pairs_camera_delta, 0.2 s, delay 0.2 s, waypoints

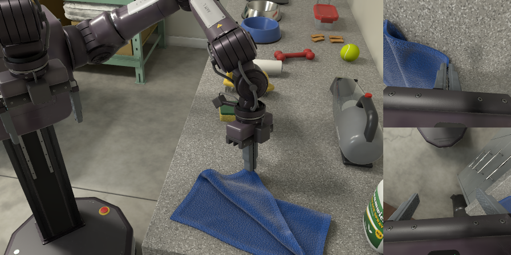R -279 -4 679, -1 79 62, 83 -34 44, 110. L 139 88 835, 8 90 44, 75 -35 57, 3. Camera 1527, 1 -79 -62

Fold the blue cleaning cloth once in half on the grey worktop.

R: position x=-1 y=+0 z=+0 rotation rx=+0.0 ry=+0.1 rz=-0.1 | L: position x=-51 y=-39 z=-71 rotation rx=+0.2 ry=+0.0 rz=+0.1 grip=-3
